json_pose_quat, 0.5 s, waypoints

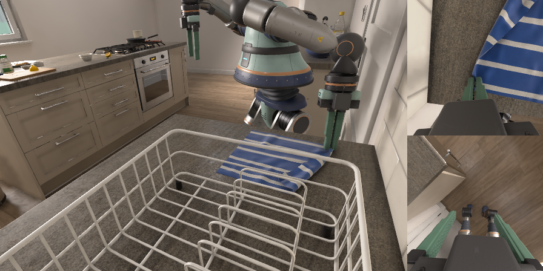R 404 73 1093, 0 0 -100, 0 -100 0, 80. L 206 607 925, 9 15 -99, 84 -54 -1, 4. Camera 650 995 1236, -24 -85 -47, -95 30 -5
{"right": {"position": [0.404, 0.073, 1.093], "rotation": [0.001, -1.000, 0.000, 0.000], "gripper": 0.080}, "left": {"position": [0.206, 0.607, 0.925], "rotation": [0.044, -0.874, -0.478, -0.073], "gripper": 0.004}}

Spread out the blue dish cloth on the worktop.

{"right": {"position": [0.404, 0.074, 1.093]}, "left": {"position": [0.225, 0.588, 0.957], "rotation": [0.034, -0.907, -0.412, -0.077], "gripper": 0.000}}
